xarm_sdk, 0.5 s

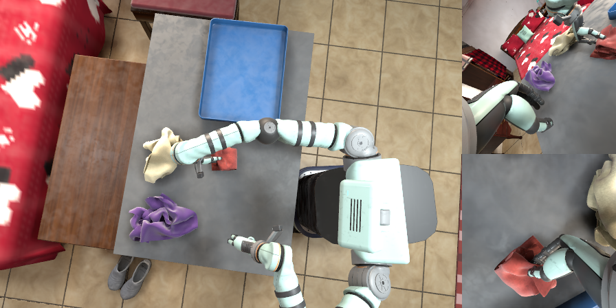R 628 -204 850, -85 -4 -52, 52 2 -85, 2, tips 12 27 106, 18 40 105, 6 43 105. L 550 80 962, 0 -1 -100, -99 16 0, 28, tips 13 -19 104, 18 -59 105, 4 -59 105. Base. Camera 578 -80 2034, 0 -12 -99, -100 4 0
right.set_servo_cartesian([628.0, -204.0, 850.5, -121.5, 0.2, 92.9])
right.set_gripper_position(20)
right.move_thumb(11.6, 27.3, 105.5)
right.move_index(17.6, 40.2, 104.8)
right.move_middle(6.4, 43.5, 105.4)
left.set_servo_cartesian([549.8, 80.2, 962.0, -179.8, -0.5, -99.5])
left.set_gripper_position(294)
left.move_thumb(12.6, -18.9, 104.3)
left.move_index(17.6, -59.4, 105.0)
left.move_middle(3.8, -59.3, 105.1)
base.move(0.0, 0.0, 0.0)

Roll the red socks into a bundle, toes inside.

right.set_servo_cartesian([625.4, -204.9, 850.2, -121.5, 0.1, 92.9])
right.set_gripper_position(0)
right.move_thumb(16.4, 58.8, 91.0)
right.move_index(15.4, 23.1, 96.0)
right.move_middle(4.6, 34.3, 100.7)
left.set_servo_cartesian([550.0, 80.1, 961.9, -179.8, -0.4, -99.5])
left.set_gripper_position(293)
left.move_thumb(12.7, -18.9, 104.0)
left.move_middle(3.9, -59.7, 104.5)
